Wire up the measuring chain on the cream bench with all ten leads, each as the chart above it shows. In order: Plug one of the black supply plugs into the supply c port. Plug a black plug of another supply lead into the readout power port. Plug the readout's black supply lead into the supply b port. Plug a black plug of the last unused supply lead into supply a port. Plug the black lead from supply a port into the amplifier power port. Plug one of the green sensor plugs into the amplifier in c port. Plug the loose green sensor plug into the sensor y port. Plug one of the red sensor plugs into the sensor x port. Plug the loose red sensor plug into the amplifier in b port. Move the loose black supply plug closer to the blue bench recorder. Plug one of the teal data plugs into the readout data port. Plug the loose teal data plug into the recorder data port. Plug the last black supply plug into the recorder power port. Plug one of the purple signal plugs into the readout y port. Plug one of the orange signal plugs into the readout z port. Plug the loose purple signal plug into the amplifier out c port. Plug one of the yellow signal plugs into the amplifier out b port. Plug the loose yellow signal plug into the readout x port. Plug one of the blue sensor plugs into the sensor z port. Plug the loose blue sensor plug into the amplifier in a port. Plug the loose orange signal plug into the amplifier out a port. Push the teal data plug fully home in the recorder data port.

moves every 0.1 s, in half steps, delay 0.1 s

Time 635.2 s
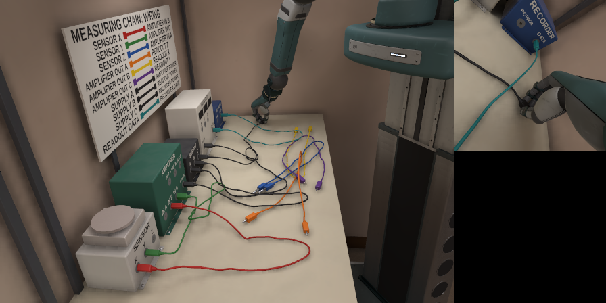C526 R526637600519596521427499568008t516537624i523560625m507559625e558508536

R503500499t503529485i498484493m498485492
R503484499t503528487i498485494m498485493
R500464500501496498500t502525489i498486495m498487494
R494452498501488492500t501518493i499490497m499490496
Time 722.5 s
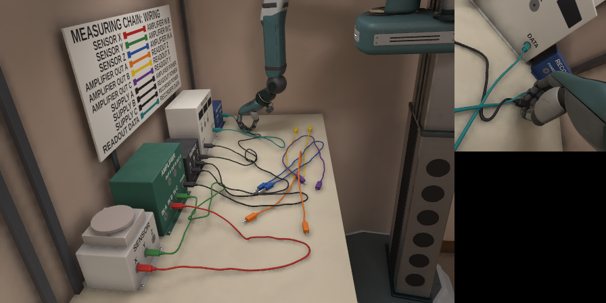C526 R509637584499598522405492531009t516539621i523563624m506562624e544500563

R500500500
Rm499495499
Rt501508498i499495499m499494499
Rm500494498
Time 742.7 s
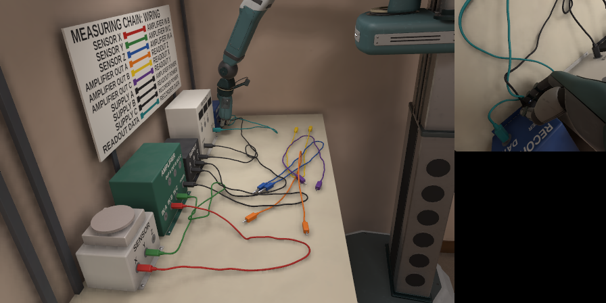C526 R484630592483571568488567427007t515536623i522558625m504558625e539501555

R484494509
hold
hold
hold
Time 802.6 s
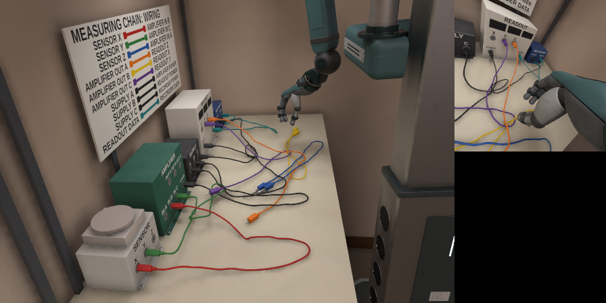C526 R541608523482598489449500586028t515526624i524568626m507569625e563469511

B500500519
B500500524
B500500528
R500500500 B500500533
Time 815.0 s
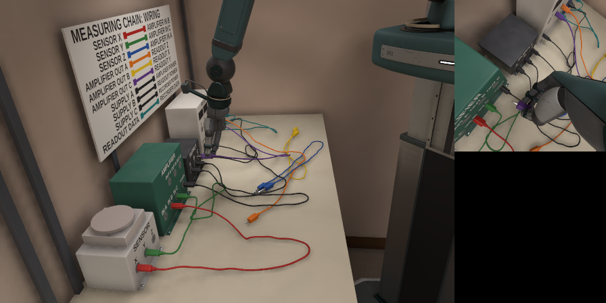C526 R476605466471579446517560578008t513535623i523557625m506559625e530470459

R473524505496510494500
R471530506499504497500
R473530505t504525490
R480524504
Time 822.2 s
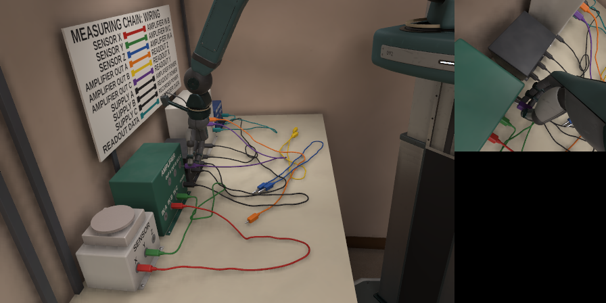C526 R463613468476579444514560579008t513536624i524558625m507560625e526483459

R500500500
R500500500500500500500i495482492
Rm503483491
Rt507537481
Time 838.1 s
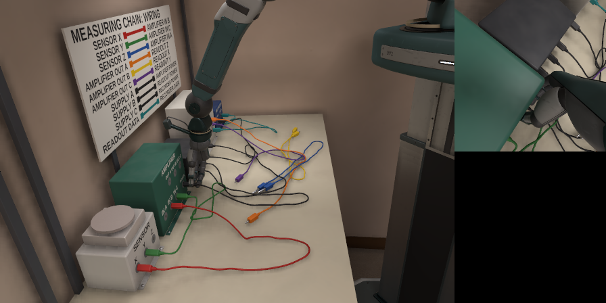C526 R463629468478580444514560579024t516528624i525566625m506566625e523498460

R534468513500502500500t499499500m500501500
R549454514t500499500
R559450514503496503500
R564454519507484510500
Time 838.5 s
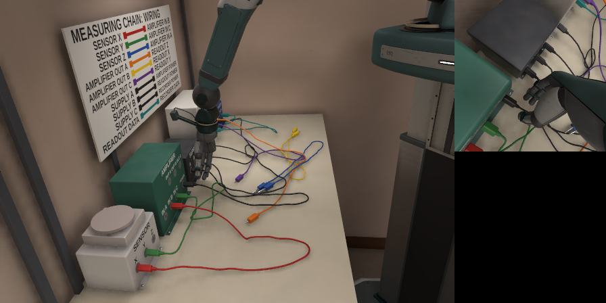C526 R471621470477580444515559579025t515527624i524566625m506567625e526485462

R559466525511470514500
R549480532517458517500
R541490535523452517500
R539498534527450517500
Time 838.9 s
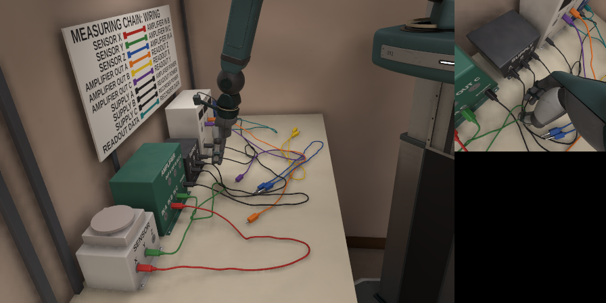C526 R484615477481583448487551585025t515527624i524566625m506567625e531475468

R539504534530450516500
R538512533534450513500
R538520533536452512500
R538526533538454509500
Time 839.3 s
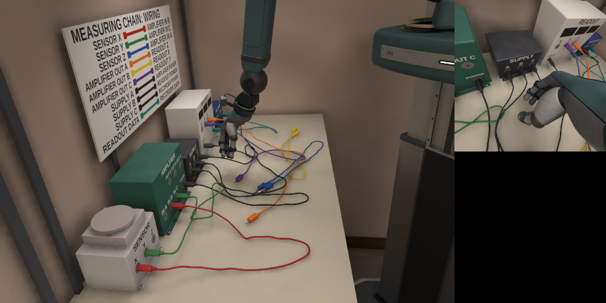C526 R492617485488592463450527582025t515527624i524566625m506567625e534477474

R536532528536460508500
R531538523532468506500
R521540516525476503500
R513538510515486500500
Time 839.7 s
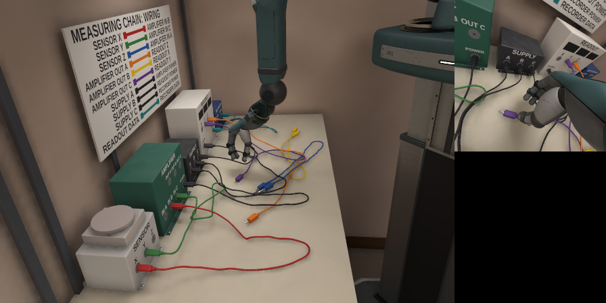C526 R499624491491598485428504569025t515527624i524566625m506567625e533486478

R506530505506494501500
hold
hold
hold
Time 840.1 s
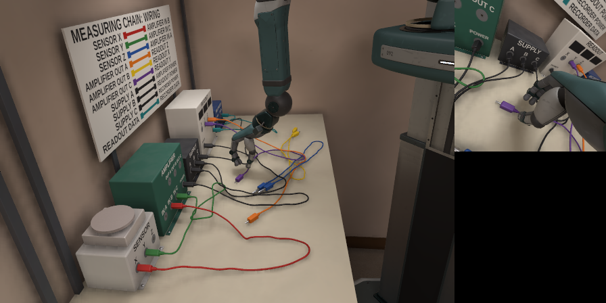C526 R500629492491599490425500566025t515527624i524566625m506567625e533490479

hold
R492506488500496500500
R486514474500492500500
R483524470500492500500
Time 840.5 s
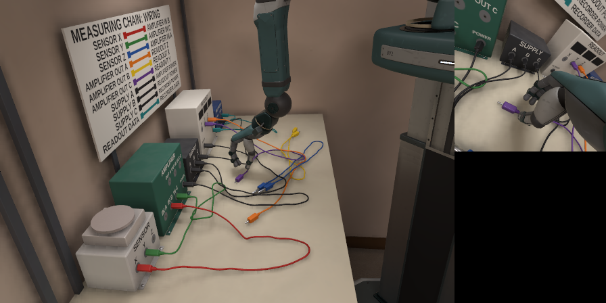C526 R499631490492599490423500564025t515527624i524566625m506567625e532491478

R484528473499494502500
R490528484
R494526493
R499516497
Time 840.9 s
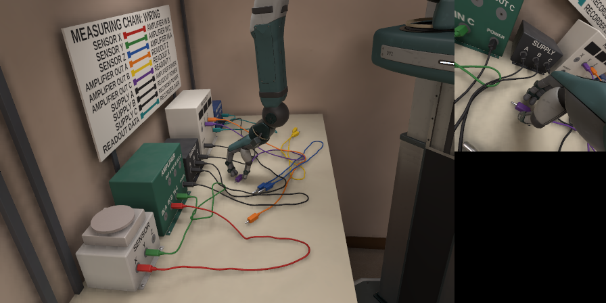C526 R497637486491599489421500562025t515527624i524566625m506567625e530497475

hold
hold
R500502500t500506500i500495500m500496501
Rt500510500m500491501
Rt500504500i500494500m500494501
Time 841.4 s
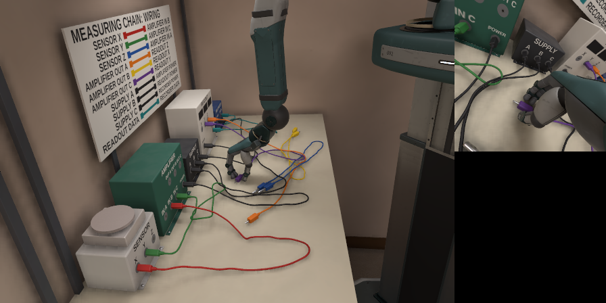C526 R496637486491599489421499562019t515530624i524564626m506565625e530498475

Rt500504500i500494500m500495500
Rt500506498i499497499m500497499
Rt502521492i498492496m499491496
Rt504532484i497486493m499486492
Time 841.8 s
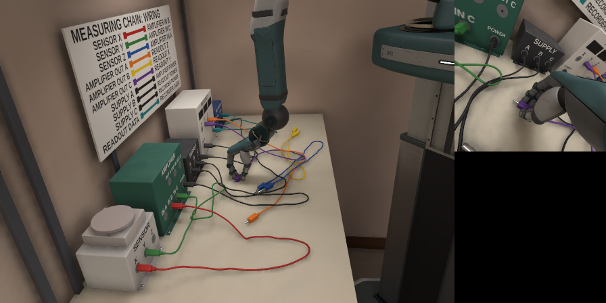C526 R496637486491599489421499562010t515534624i524559625m507560625e530498475

Rt504533484i497484493m499484492
R501502498t504532484i497482493m499483492
hold
hold
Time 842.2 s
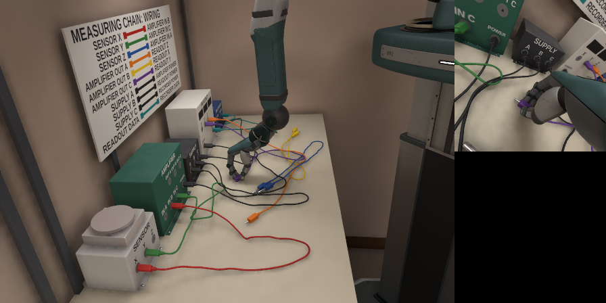C526 R497637486491599489421500562008t516536623i522559625m508559624e530498475

R499484497t503531485i498483493m497485492
R497464497498502499500t502529486i499484494m497486493
R494450495492508498500t501523490i499487495m499489494
R489446490484516497500t501518493i499490496m501491496
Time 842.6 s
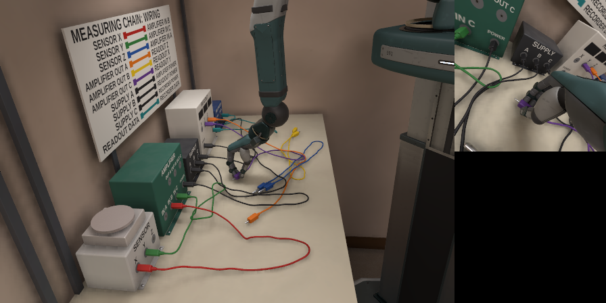C526 R496632485491599488422501563008t515536623i524559625m505559625e530491475

R481450484476524495500
R475456477469532495500t501517494i499491497
R472458474467538491500
R471460473466542489500t501519493
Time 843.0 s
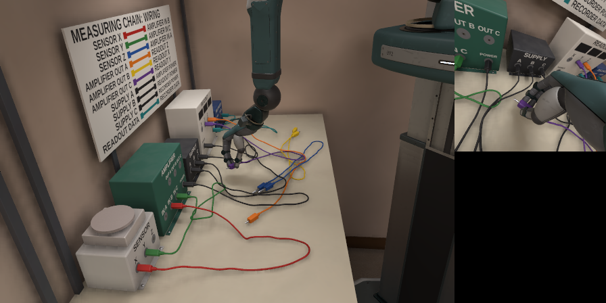C526 R492622481490595470437517575009t515535624i524559625m506559625e531480470

R469462472466544489500t501522491i498490496m499490495
R467462471468546488500t502525489i497488495m499488494
R468460470472546485500t502522491i498490496m499489495
R469462468474546484500t503526488i498488495m499487493
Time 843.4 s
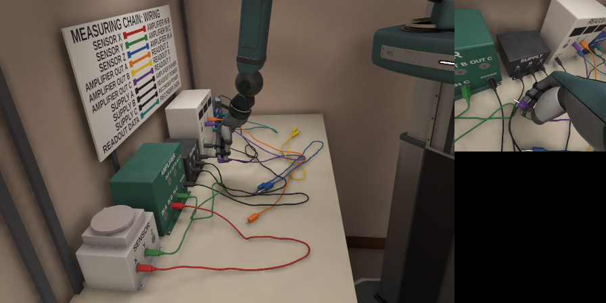C526 R485613474485586452467542585008t515536624i523559625m506559625e531472465

R468464470477546483500t503530486i498485494m499485492
R465468471482542483500t504531485m499484492
R465484480487534485500m500484492
R465502486492524490500
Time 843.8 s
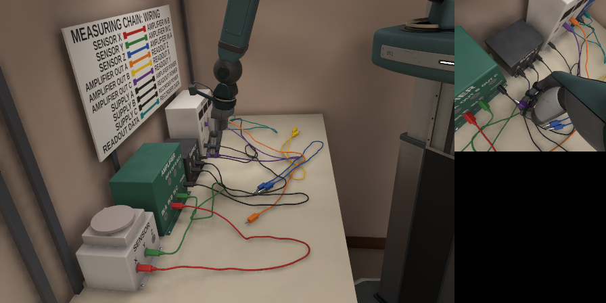C526 R477605467478580445501557582008t515536623i525559625m504559625e531470459

R465520495494514493500t503530486m500485492
R464530501t503528487i496487495m498485493
R470530504t503527488m498486493
R479524503t503523490i497489496m499488494
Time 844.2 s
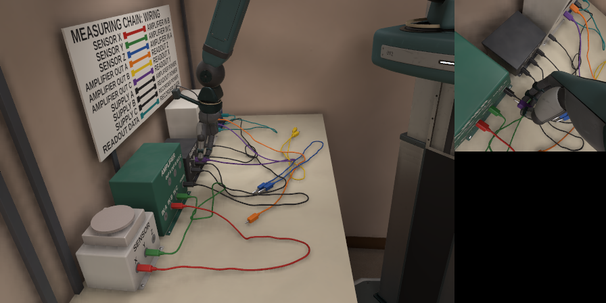C526 R471609466476580444512559580008t515536624i524558625m506559625e528476459

R490512502t502520492i499490496m500490495
Rt502517494i499491497m500491496
R500500500
hold
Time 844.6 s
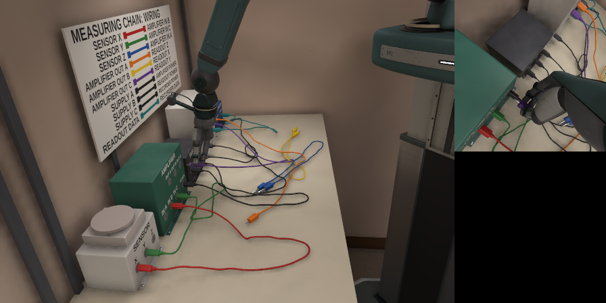C526 R468612467476580444511559580009t515535624i523559625m506559625e526480459

Rt502519492m500490495
R497500503498502499500t503523490i498489495m500488494
R489500504499506497500t503524490
R485500504499508497500i498488495m499487494
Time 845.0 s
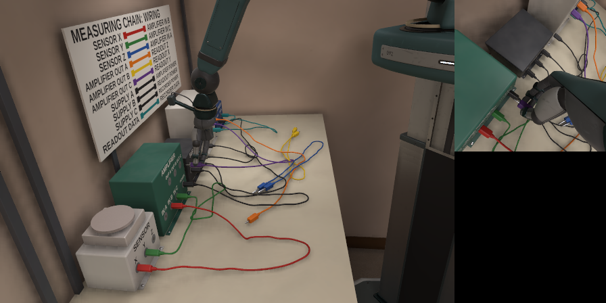C526 R467612467476580444513559579008t515536623i523559625m507559625e526481459

R485500504499506497500
R489500504499504497500i499488496
R495500502
R496500500
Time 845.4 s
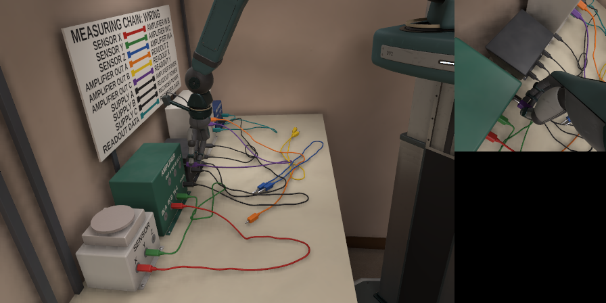C526 R464612468475579444517560578008t515536624i524558625m507559625e526483459

R493500501
R493500501
R493500501
R493500501
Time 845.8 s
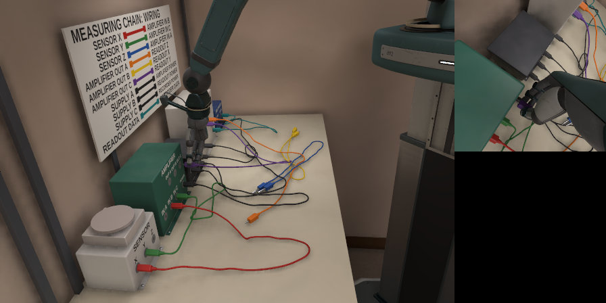C526 R463613468475579444517560578008t515535624i524558625m507559625e525484459

R493498501
R493498501t503526489
Rt504529487i497487495m498485493
Rt505532484i496485493m498483491
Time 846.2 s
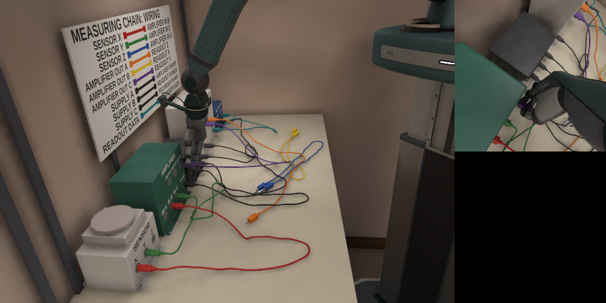C526 R462613468476579444517560578008t514536624i524558625m507559625e525484459

R496498500t506534483i496484493m499482491
R496500500i497483493
hold
hold
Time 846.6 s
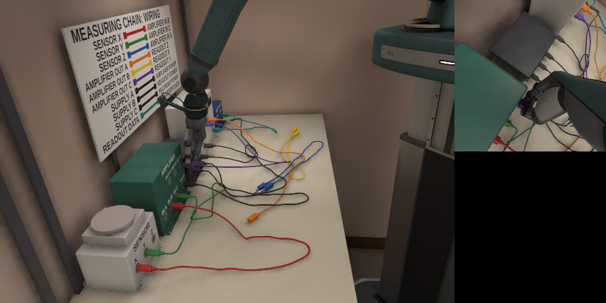C526 R462613468476579444517560578007t514536624i523558625m510559625e525484459

R496498500
Ri497484493m495482490
R492496498
R486496498
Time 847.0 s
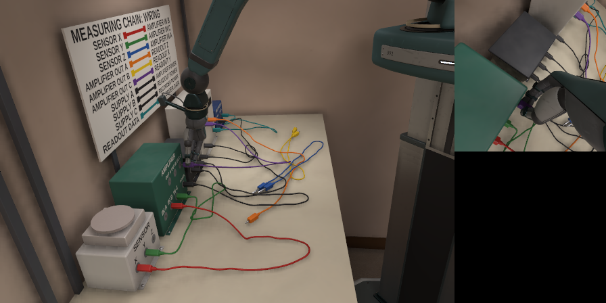C526 R462613468476579444517560578008t514536624i524558625m507559625e525484459

R487496499
R492498498
hold
hold
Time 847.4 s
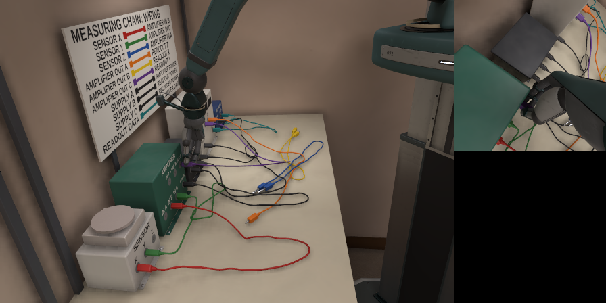C526 R461612468476579444517560578008t514536624i524558625m506559624e525485459

R489498499t508534483
R485498500
hold
hold
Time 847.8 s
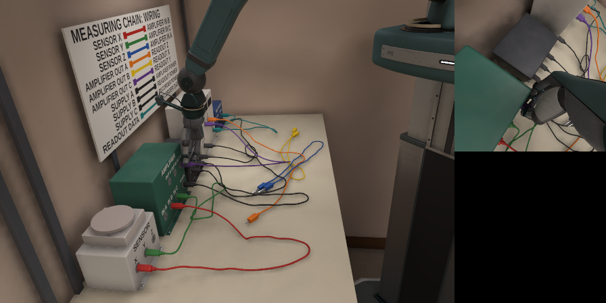C526 R460612468476579444518560578008t513536623i524558625m505559624e525486459

R485498500
R482498501501498503500
R482498501
hold
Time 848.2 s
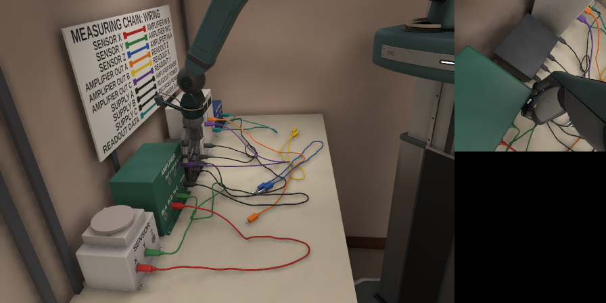C526 R460612468476579444517560578007t513536623i524558625m505559624e525486459

hold
hold
R496500500
R499502502
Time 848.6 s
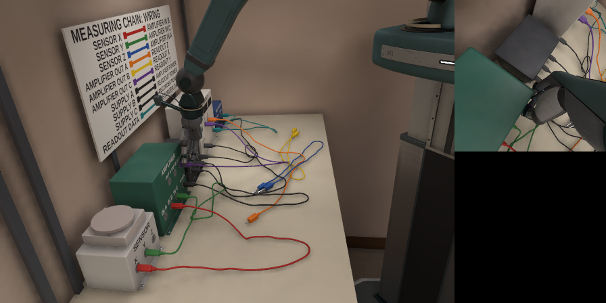C526 R459612469476579444517560578008t513536624i524558625m505559624e525486459

R499502502500502500500
Rt509535482
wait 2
Rt505519493i498491497m500491496
R499500502t499500500i500499500m500499500
Rt500498500i500502500m500502500
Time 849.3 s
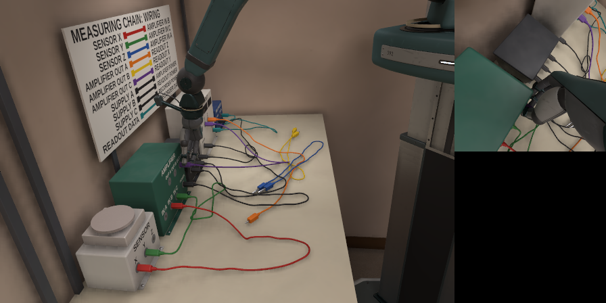C526 R459613469475579444517560578008t514535624i524558625m506559625e525486459

Rt500497500i500504500m500504500
Rt501494500i500507500m500507500
Rt502494500i500508500m500505500
Rt502496500i500507500m500502500
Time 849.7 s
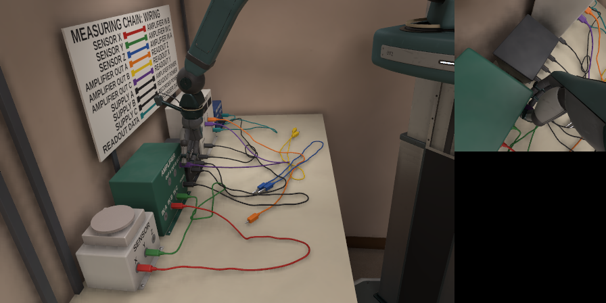C526 R459613469475579444517560578020t513530624i524564625m506565625e525486459

Rt501499500
R503498499i500500501
R512488503500502500500i500498500
R522476510500504500500t500497500i500501500m501504500
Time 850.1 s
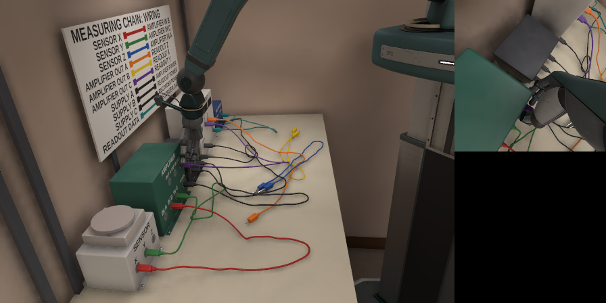C526 R460612469475579444517560578025t515527624i524568626m506565625e525484459

R542464515
R560454519500502500500i500502500
R575458533503498503500
R583470549506490507500
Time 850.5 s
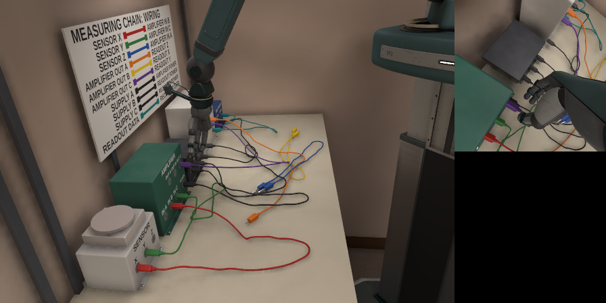C526 R470604473473579446518560578030t515525624i524569625m507569625e531471463

R586490571509482509500
R584506590512476508500
R584512599516474508500
R585512601519474507500
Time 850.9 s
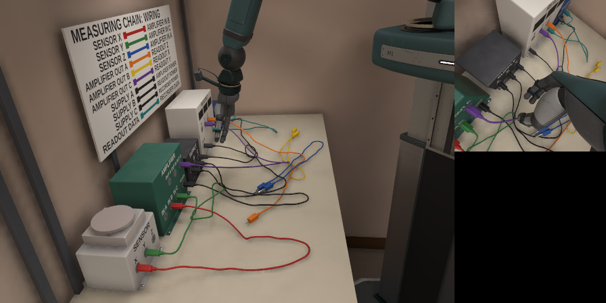C526 R488602490476582448503554584030t515524624i524569625m507569625e539465475

R585508601522476506500
R586506604522476504500
R586502604524474500500
R586500604527474499500
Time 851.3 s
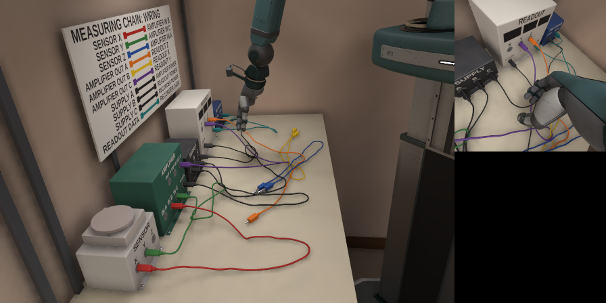C526 R507604512482589458484539591030t515524624i524570625m507569625e550465488

R587500602528476497500
R587502602528476493500
R584512599527476490500
R580522594527476488500
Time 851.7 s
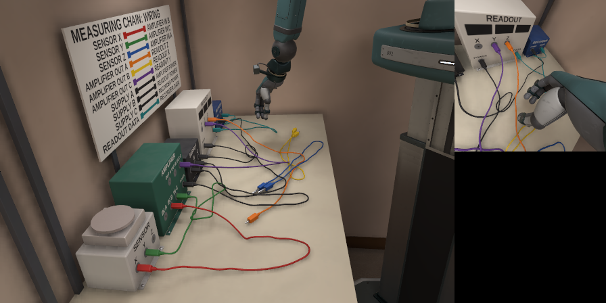C526 R525605535491596475468521592030t515524624i524570625m507569625e561467499

R577534591528476487500
R576544588526478486500
R575552585525478483500
R570556581525478483500
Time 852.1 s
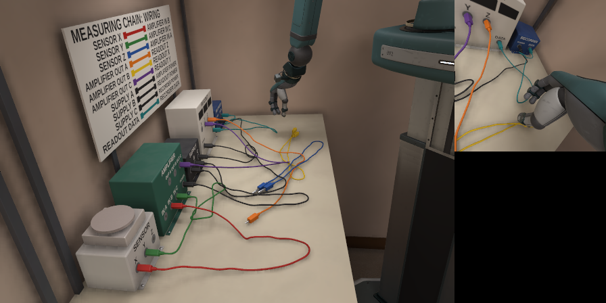C526 R542613555505600494454507588030t515524624i524570625m507569625e570477509

R560558570521482483500
R547556555517486486500
R530550536513490491500
R518540517
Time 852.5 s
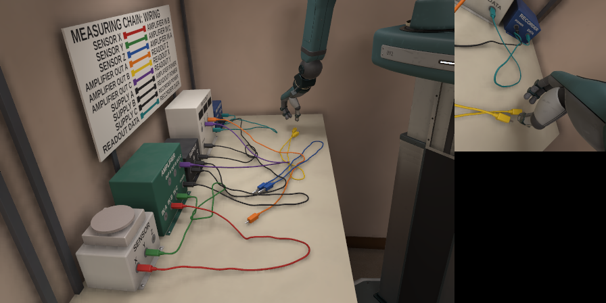C526 R554625569516598510443501582030t515524624i524570625m507569625e576491515

R508522506503498499500
R502508501
hold
R500500500500500500500
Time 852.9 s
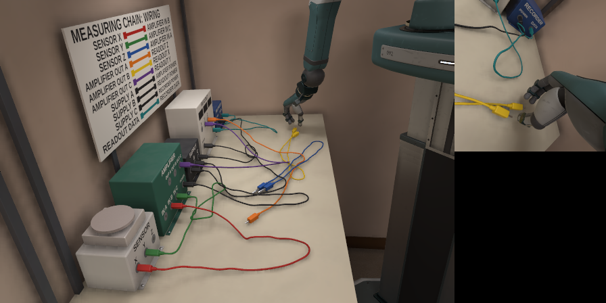C526 R555630571517598512442500581030t515524624i524570625m507569625e576494516

R501500503
R501504518500502500500t501507499i499497499m499497499
R500510533t501501500i499500500m499500500
R499520530500502500500t501509498i499496499m500496499
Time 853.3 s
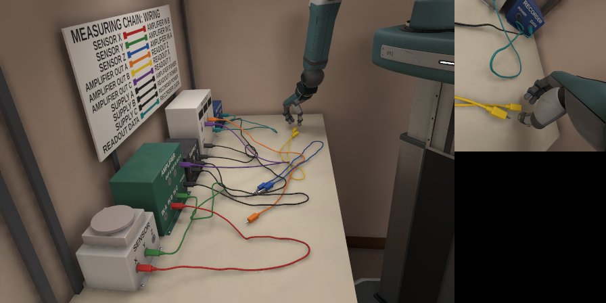C526 R556631575517598512443500582025t515528624i523568625m506568624e577497516

R498530519t501516495i499492498m500492498
R496528500t502520494i499489498m500490497
R493520486502498501500t499491503i501503502m500503502
R491516476500496500500t500482505
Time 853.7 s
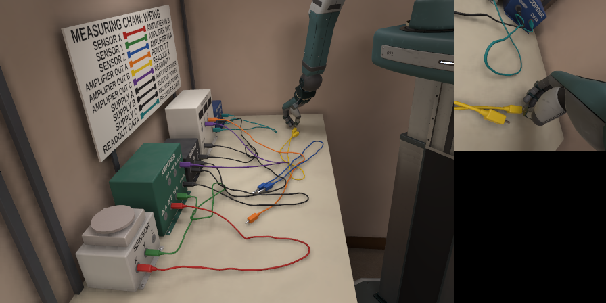C526 R555635576517598512443499582002t514544619i523561624m506561623e577502517

R490516473498496499500t501478506i501505501m500504502
R496518476t504478506
Rt505484505i500499500m500499500
R503520484t505496502i500496499m500497499
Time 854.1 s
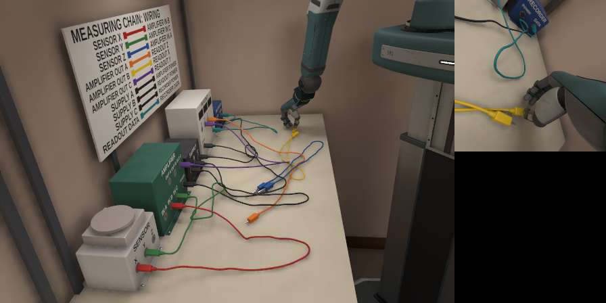C526 R553635574517598513441499581014t510537621i524566625m506565625e576501516

R503520484t506507499i499492498m500493497
Rt507516494i498487496m500488495
R499518488t508518493i498488496m499489495
R497516492t508517492i499490496m499488495
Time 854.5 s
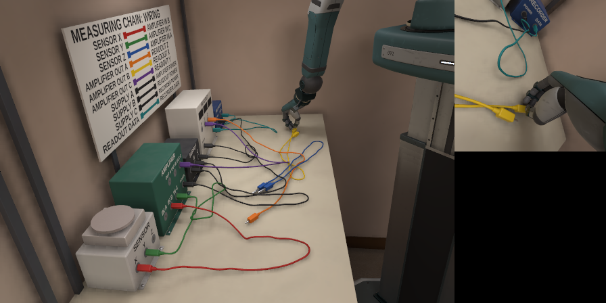C526 R554636572517598513441500581000t513550616i522554622m506559622e575501516

Rt506513494i499492497m499489495
Rt505515492i499490496m500488495
Rt501486507i501505503m501501503
R500498500t501485507i501504503
